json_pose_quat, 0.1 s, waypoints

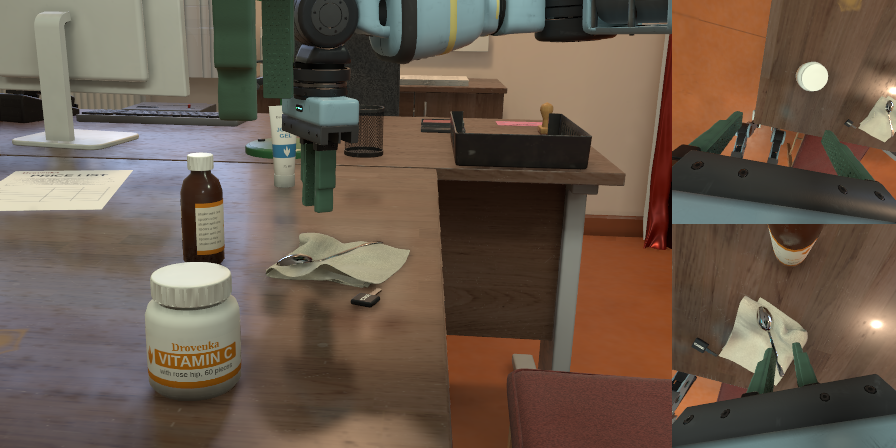R 499 -462 73, 1 0 -100, 54 -84 1, 24. L 482 -73 236, 0 0 -100, 0 -100 0, 110. Camera 378 409 283, 11 -96 -26, -99 -11 1
{"right": {"position": [0.499, -0.462, 0.073], "rotation": [0.003, 0.960, 0.281, 0.007], "gripper": 0.024}, "left": {"position": [0.482, -0.073, 0.236], "rotation": [0.000, 1.000, 0.000, 0.000], "gripper": 0.110}}

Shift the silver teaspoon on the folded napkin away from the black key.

{"right": {"position": [0.460, -0.467, 0.069], "rotation": [0.004, 0.960, 0.280, 0.003]}}
